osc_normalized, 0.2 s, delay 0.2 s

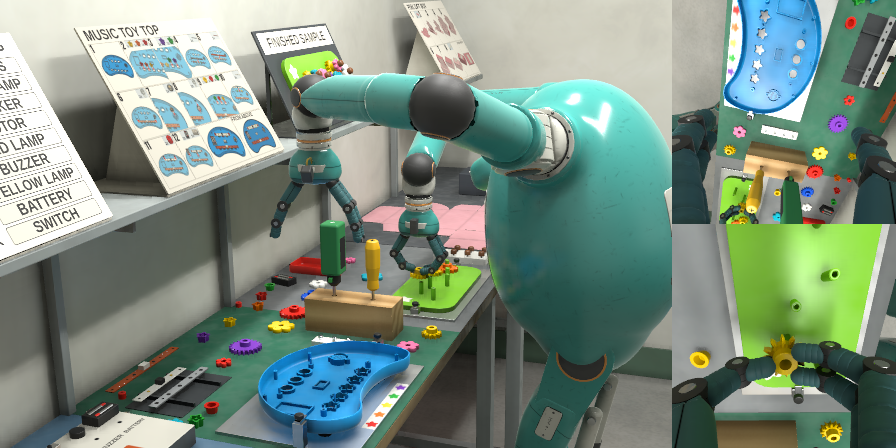R 320 -26 67, 0 0 -100, -99 -12 0, 12, tips 0 -16 129, 12 14 131, -12 13 131. L 329 422 276, 1 0 -100, 97 26 1, 126, tips 0 75 145, 12 -74 147, -12 -74 147. Base. Camera -389 1736 677, 45 -86 -25, -89 -45 -3

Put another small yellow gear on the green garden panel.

[-0.002, -0.002, 0.000, 0.002, -0.004, 0.002, 1.00, 0.000, 0.000, 0.000, 0.000, 0.000, 0.000, 0.000, 0.000, 0.000, 0.000, 0.000, 0.000, 0.000, 0.000, 0.000, -1.00, 0.000, 0.000, 0.000, 0.000, 0.000, 0.000, 0.000, 0.000, 0.000, 0.000, 0.000, 0.000]
